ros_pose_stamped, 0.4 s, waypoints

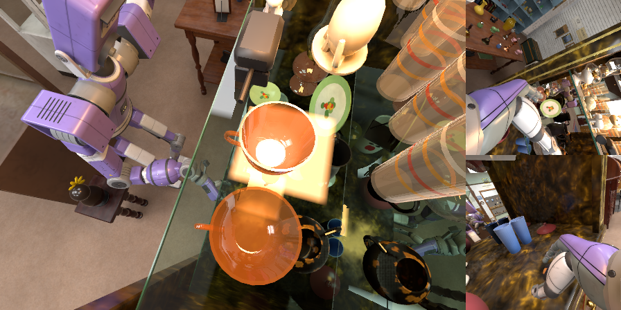R 542 -176 739, 68 33 -65, 44 -90 0, 33, tips 15 14 124, 15 80 126, 6 44 75, -10 40 67. L 315 199 1391, 72 -69 0, -63 -66 41, 96, tips 15 12 123, 21 -106 124, 4 -106 125, -13 -107 122. Camera 624 -358 1726, -11 34 -93, 96 27 -2
right_pose: {position: {x: 0.5422, y: -0.1758, z: 0.7389}, orientation: {x: -0.885, y: -0.203, z: -0.409, w: 0.094}}
right_gripper: {position: 0.0332}
right_thumb: {thumb_x: 0.0152, thumb_y: 0.0137, thumb_z: 0.1244}
right_index: {index_x: 0.0152, index_y: 0.0799, index_z: 0.1255}
right_middle: {middle_x: 0.0060, middle_y: 0.0438, middle_z: 0.0747}
right_ring: {ring_x: -0.0101, ring_y: 0.0402, ring_z: 0.0666}
left_pose: {position: {x: 0.3153, y: 0.1989, z: 1.3911}, orientation: {x: 0.697, y: -0.120, z: 0.586, w: 0.395}}
left_gripper: {position: 0.0960}
left_thumb: {thumb_x: 0.0150, thumb_y: 0.0120, thumb_z: 0.1231}
left_index: {index_x: 0.0211, index_y: -0.1056, index_z: 0.1242}
left_middle: {middle_x: 0.0039, middle_y: -0.1062, middle_z: 0.1253}
left_ring: {ring_x: -0.0126, ring_y: -0.1069, ring_z: 0.1215}

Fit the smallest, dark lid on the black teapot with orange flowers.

right_pose: {position: {x: 0.5431, y: -0.2189, z: 0.7208}, orientation: {x: -0.885, y: -0.203, z: -0.409, w: 0.094}}
right_gripper: {position: 0.0333}
right_thumb: {thumb_x: 0.0153, thumb_y: 0.0133, thumb_z: 0.1237}
right_index: {index_x: 0.0152, index_y: 0.0801, index_z: 0.1256}
right_middle: {middle_x: 0.0060, middle_y: 0.0438, middle_z: 0.0748}
right_ring: {ring_x: -0.0101, ring_y: 0.0409, ring_z: 0.0661}
left_pose: {position: {x: 0.3152, y: 0.1990, z: 1.3913}, orientation: {x: 0.697, y: -0.120, z: 0.586, w: 0.394}}
